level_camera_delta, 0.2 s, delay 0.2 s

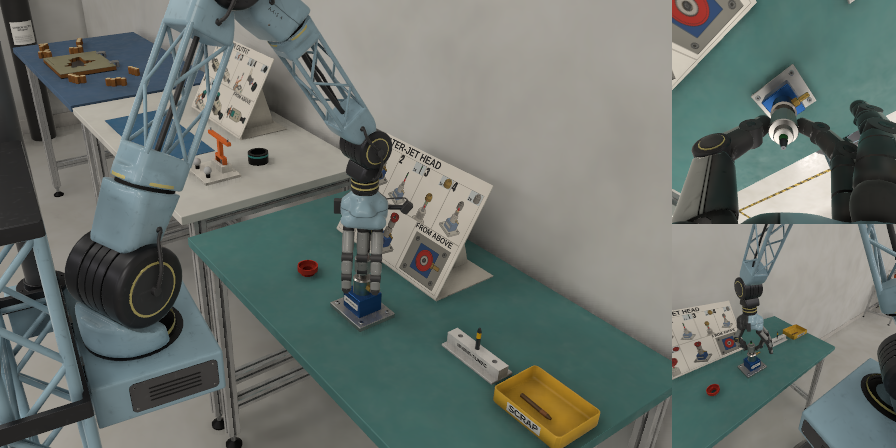R 61 796 1273, 0 100 0, -9 0 -100, 30, tips 0 -28 175, 30 95 176, 0 25 177, -30 94 176. Camera 1734, 0 48 88, 100 0 0

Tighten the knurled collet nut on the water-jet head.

R500500500500511500485t500518494i500500500m500471489r500500500
